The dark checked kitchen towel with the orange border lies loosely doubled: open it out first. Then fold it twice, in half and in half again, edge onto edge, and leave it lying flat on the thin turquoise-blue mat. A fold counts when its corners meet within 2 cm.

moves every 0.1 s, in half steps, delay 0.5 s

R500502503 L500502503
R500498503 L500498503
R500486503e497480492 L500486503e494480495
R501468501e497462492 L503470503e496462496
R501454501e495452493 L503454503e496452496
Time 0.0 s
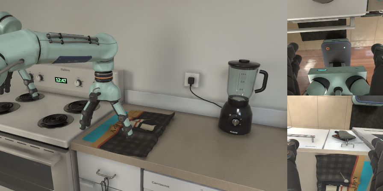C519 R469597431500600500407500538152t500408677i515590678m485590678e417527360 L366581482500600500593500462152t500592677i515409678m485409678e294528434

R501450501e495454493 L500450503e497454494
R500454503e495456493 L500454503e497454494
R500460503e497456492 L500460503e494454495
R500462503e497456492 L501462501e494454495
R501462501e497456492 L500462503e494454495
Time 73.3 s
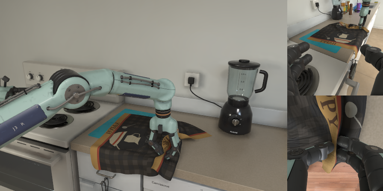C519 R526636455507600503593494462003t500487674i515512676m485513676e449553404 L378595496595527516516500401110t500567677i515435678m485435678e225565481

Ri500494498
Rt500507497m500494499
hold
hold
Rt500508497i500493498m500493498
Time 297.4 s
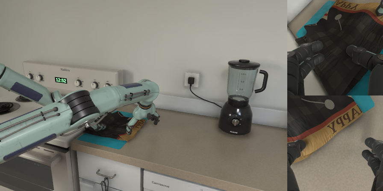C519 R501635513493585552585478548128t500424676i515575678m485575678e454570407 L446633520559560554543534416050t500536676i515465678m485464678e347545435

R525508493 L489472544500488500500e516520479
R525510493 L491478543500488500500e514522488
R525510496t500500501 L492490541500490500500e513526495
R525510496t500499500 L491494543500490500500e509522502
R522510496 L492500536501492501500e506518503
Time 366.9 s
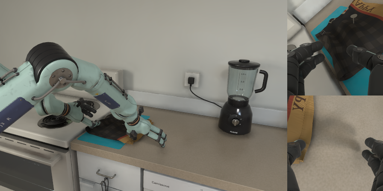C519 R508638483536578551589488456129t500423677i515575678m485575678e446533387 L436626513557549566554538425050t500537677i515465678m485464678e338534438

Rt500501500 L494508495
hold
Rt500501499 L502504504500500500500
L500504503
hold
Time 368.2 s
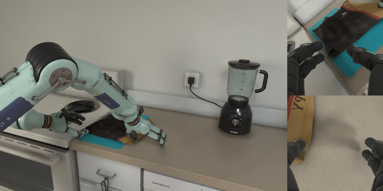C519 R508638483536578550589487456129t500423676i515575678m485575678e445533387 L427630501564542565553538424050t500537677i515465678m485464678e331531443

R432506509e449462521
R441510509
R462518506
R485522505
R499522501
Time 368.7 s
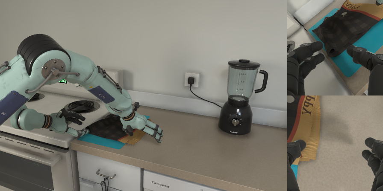C519 R500632484537578550589487456129t500423677i515575678m485575678e438525388 L427630501563542565553538424050t500537677i515465678m485464678e331531443

R501518501
R504510501
R507506501
R513504501
R513502501
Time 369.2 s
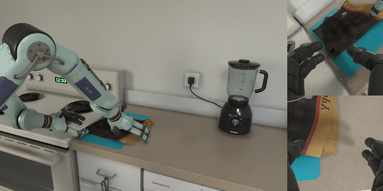C519 R489635485537578550589487456129t500423677i515575678m485575678e430522395 L427630501563542565553538424050t500537677i515465678m485464678e331531443

R513502501
R513502501
R513502501
R511502499
hold
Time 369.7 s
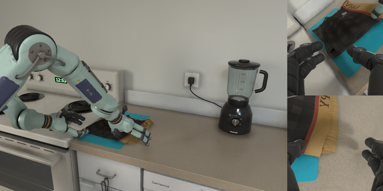C519 R491637484537578550589487456129t500423677i515575678m485575678e431523395 L427630501564542565553538424050t500537677i515465678m485464678e331531443

hold
hold
hold
L500496521497498503500
L498488538495498506500
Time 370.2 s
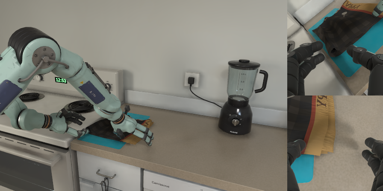C519 R493637484537578550589487456129t500423677i515575678m485575678e433524393 L427630501564542565553538424050t500537677i515465678m485464678e331531443

L497482554492496509500
L499484561491496510500
R503504503 L507492561493496507500
L513502557
L515512549
L512516540
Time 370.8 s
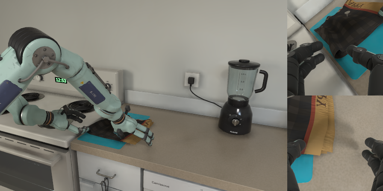C519 R493637484537578550589487456129t500423677i515575678m485575678e433524393 L427628506562545565553537424050t500537677i515465678m485464678e330530443

L510520522
L505524510
L501526501
L499526501
L500524503
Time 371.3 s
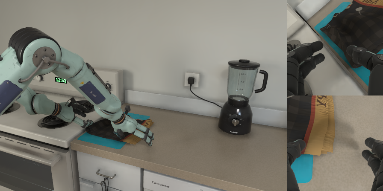C519 R493637484537578550589487456129t500423677i515575678m485575678e434524393 L429627520558550564553537424050t500537677i515465678m485464678e331532445

L500522503
L501520501
L501518501
L501518501
L501514501
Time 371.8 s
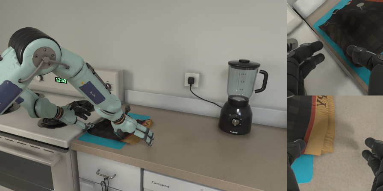C519 R493637484537578550589487456129t500423677i515575678m485575678e434524393 L429633521558550564553537424050t500537677i515465678m485464678e332537448

hold
L500506503
hold
hold
L500508503
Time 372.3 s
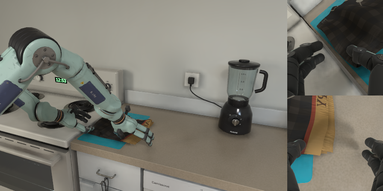C519 R493637484537578550589487456129t500423677i515575678m485575678e434524393 L429637521558550564553537424049t500536676i515465678m485464678e333540450

R503502503t500501500 Lt500502500
R506502503
R507502501
R510502501
R511502499 Lt500503501
R514502499
R514502499t500499500
R514504499 Lt500503501
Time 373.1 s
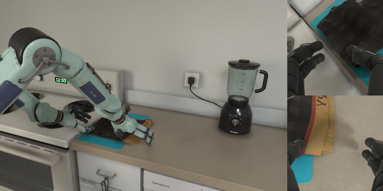C519 R494637484537578550589487456129t500424677i515575678m485575678e434525393 L429637521558550564553536423049t500536676i515465678m485464678e333540450

R511504499
R511504499
R510502501 Lt500504501
R507504501
hold
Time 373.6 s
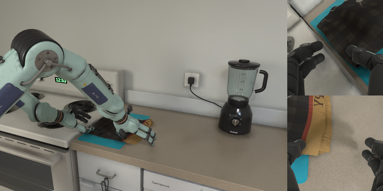C519 R497636483537578550589487456129t500423677i515575678m485575678e437526391 L429637521558550564553536423049t500536676i515465678m485464678e333540451

hold
Rt500501500
hold
R502498504
R502488507
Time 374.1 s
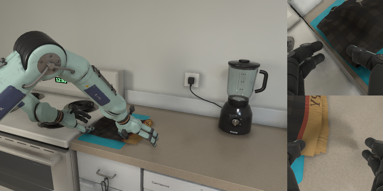C519 R498637482537578550589487456130t500423677i515575678m485575678e438527390 L429637521558550564553536423050t500537677i515465678m485464678e333540451

R502474513
R502458521
R502448531
R499442543
R496440555
R494440560
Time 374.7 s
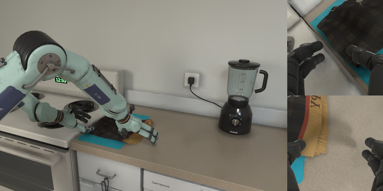C519 R498635483537578550589487456129t500424677i515575678m485575678e438527389 L429637521558550564553536423050t500537677i515465678m485464678e333540451

R496440561e496504510 Lt500504500
R496436561
R497440557
R495448553
R498460541 Lt500504501
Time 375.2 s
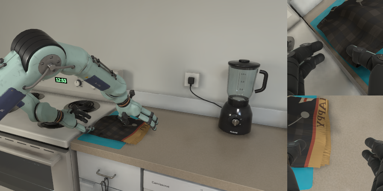C519 R498619493537578550589487456129t500424677i515575678m485575678e438526387 L429637521558550564553536424050t500537677i515465678m485464678e333540451

R500480524
hold
hold
R504524501 L502496504
R506544500 L503482506
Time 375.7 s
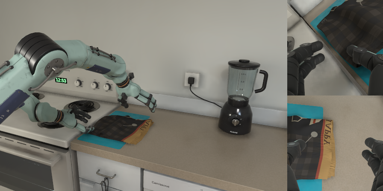C519 R496603508537579550589487456129t500424677i515575678m485575678e437529395 L429637522558550564553536424050t500537676i515465678m485464678e333540450

R507564501 L508466512t500502501
R508568500 L511460521t500498500
R508574500 L519472547500498503500t500497499
R508572500 L528488571499496504500t500497499
R507564501 L533498573499496504500
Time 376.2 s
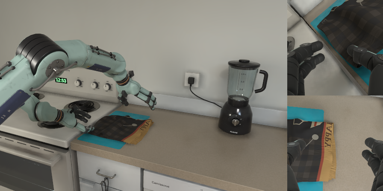C519 R497606508537579550589487456129t500424677i515575678m485575678e437530396 L429635522558550564553536424053t500540677i515465678m485464678e333539450

R506550500 L529500567499496504500
R506540500e510508498 L524502557500496503500
R503534500 L521504551500496503500
R504528501 L521508549
R500522503 L522504544501498501500
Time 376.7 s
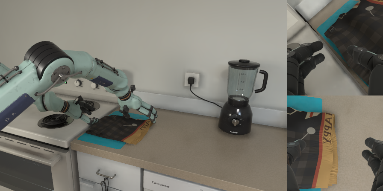C519 R499623508537578550589487456129t500424677i515575678m485575678e440535399 L435629534556552565554537424051t500537676i515465678m485464678e339543446

R500520503 L517508537501498501500
R500522503 L514520521
R503522503 L508530512
R500520503 L503532508
R500518503 L503532503
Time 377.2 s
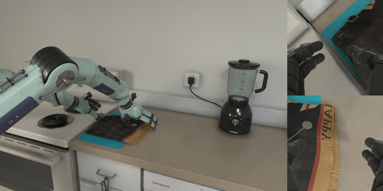C519 R499630507537578550589487456129t500424677i515575678m485575678e441538400 L440629546553554566554538425050t500537676i515465678m485464678e350555439

R501518501 L503526503
R504514501 L503520503
R506510503
R508506500 L503506503
R510504498
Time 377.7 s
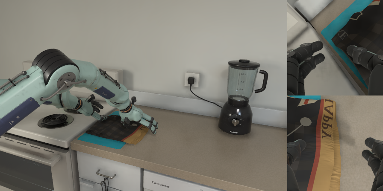C519 R499635507537578550589487456129t500424677i515575678m485575678e442540402 L442635550552553566555539426050t500537676i515465678m485464678e355567439

R513502498
R513502498 Lt500501501
R513504498
R510504498
R507500501
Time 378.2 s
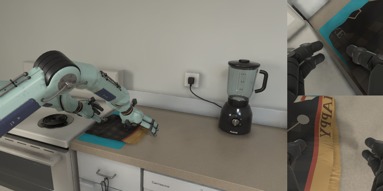C519 R501637507537578550589487456129t500424677i515575678m485575678e442541402 L442637550553553566555539426050t500536676i515465678m485464678e354567440

R506486505
R505476515501500499500
R509472535504500496500
R511478559508500494500
R517488577512500492500 Lt500502500
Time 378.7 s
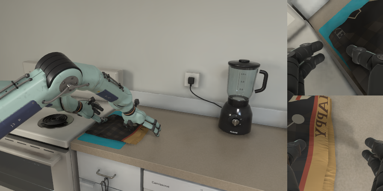C519 R503636506537578550589487456129t500424677i515575678m485575678e444542401 L442637550553553566555538426049t500536677i515465678m485464678e354567440

R520496588514500491500
R519500593515500489500
R515506581514500491500
R510518555510500492500e493534529
R507526528
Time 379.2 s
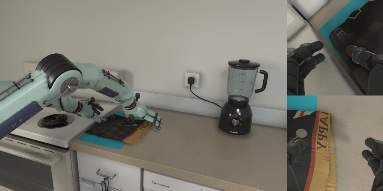C519 R506630516539574554588486455129t500424677i515575678m485575678e443545406 L442637550553553566555538426050t500536677i515465678m485464678e354567440

R505530513
R503524506 L502504504
R502524504
R503518503 Lt500502500
R507512501
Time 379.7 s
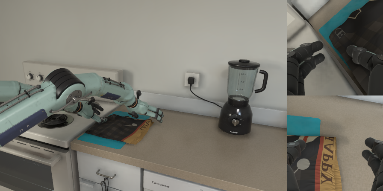C519 R508632532544567560587484454129t500424677i515575678m485575678e441558417 L442637550553553566555538426050t500537677i515465678m485464678e354568440

R510504498
R513502498
R514504499
R511504499
R508500500
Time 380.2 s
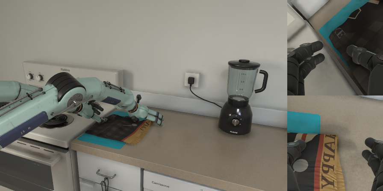C519 R509637533544566561587484454129t500424677i515575678m485575678e441560418 L442637550553553566555538426050t500537676i515465678m485464678e354567440

R504488501
R500476500
R496462496 Lt500501501
R489450488497500503500
R483442474493500505500
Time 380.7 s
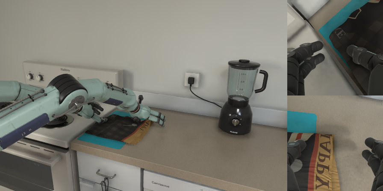C519 R512636532544566561587484454129t500424677i515575678m485575678e443560417 L442637550553553566555538426050t500537676i515465678m485464678e354567440

R474438463490500508500
R468434458489500506500
R467434456488500508500
R467436456488500508500 Lt500502500
R468440458489500509500
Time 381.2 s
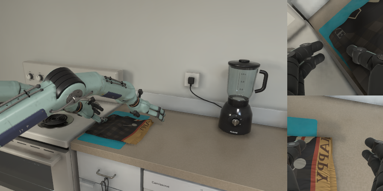C519 R509625528543568559587485454129t500424677i515575678m485575678e442552412 L442637550553553566555538426050t500537677i515465678m485464678e354567440

R471446463490498508500e492454455
R479460473492498506500e496468466
R491482486493500505500e496482480
hold
hold
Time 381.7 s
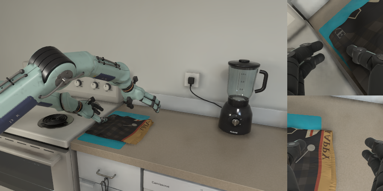C519 R502609517540574554588485455129t500424677i515575678m485575678e439538404 L442637550553553566555538426050t500537677i515465678m485464678e354567440

hold
R511518485 L501490501
R521534468 L503474500t500501500
R532544453 L505456494
R533546449 L506454484t500499500
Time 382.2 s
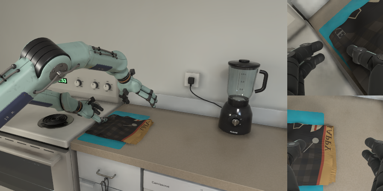C519 R498602512537578550589487456129t500424677i515575678m485575678e438532398 L442637550553553566555538426050t500537677i515465678m485464678e354567440

R533552446 L521466459501500499500
R534554445 L538484432500502497500
R535554443 L550498413500504494500
R535552443 L551504408
R533552443 L549506407501502496500
